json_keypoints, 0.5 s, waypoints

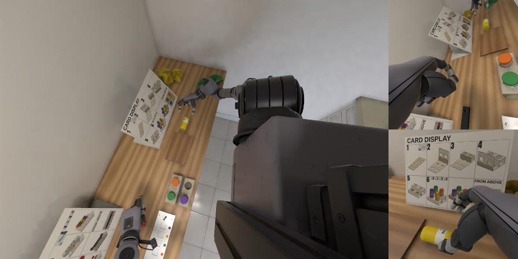R 279 -484 983, 12 60 -79, 98 -19 1, 72, tips 15 3 124, 24 90 125, 5 90 125, -11 40 66, -27 38 59. L 389 107 1098, 9 1 -100, -41 91 -3, 0, tips 33 -78 95, 26 -110 121, 5 -40 64, -11 -37 59, -27 -36 54. Base. Camera 167 -53 1854, 5 -33 -94, -99 -14 0
{"right": {"points": [265.0, -556.0, 1077.7, 234.1, -475.1, 982.8, 324.4, -492.3, 983.3], "thumb": [14.8, 3.3, 124.5], "index": [24.4, 89.9, 125.4], "middle": [5.0, 90.5, 125.1], "ring": [-11.3, 40.2, 66.2], "little": [-27.1, 37.8, 59.1]}, "left": {"points": [379.1, 106.7, 1217.7, 385.3, 116.6, 1097.8, 393.5, 98.3, 1098.4], "thumb": [32.9, -78.3, 94.8], "index": [26.5, -110.3, 121.1], "middle": [5.0, -40.4, 63.9], "ring": [-11.2, -37.0, 58.7], "little": [-26.9, -36.3, 54.2]}, "base": [0.0, 0.0, 0.000]}

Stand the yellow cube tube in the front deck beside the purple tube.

{"right": {"points": [264.9, -555.9, 1065.8, 233.8, -475.0, 970.8, 324.7, -492.4, 971.3], "thumb": [14.9, 2.8, 124.4], "index": [24.2, 89.3, 125.3], "middle": [5.0, 90.6, 125.1], "ring": [-11.5, 40.1, 65.5], "little": [-27.2, 37.5, 59.0]}, "left": {"points": [379.0, 106.5, 1205.7, 385.3, 116.6, 1085.8, 393.5, 98.3, 1086.4], "thumb": [32.9, -78.2, 94.8], "index": [26.2, -110.4, 121.1], "middle": [5.0, -40.6, 63.7], "ring": [-11.0, -37.1, 58.6], "little": [-26.8, -36.3, 54.1]}}
